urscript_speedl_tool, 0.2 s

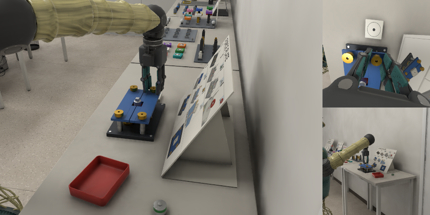R -24 448 927, 0 100 1, 93 0 -36, 33. Base. Camera 1358, 0 50 87, 100 -1 0

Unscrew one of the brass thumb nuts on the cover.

speedl(in_tool([0.003, -0.002, 0.000, -0.01, -0.02, 1.98]), a=5)
rq_move(179)
set_base([0.000, 0.000, 0.00])
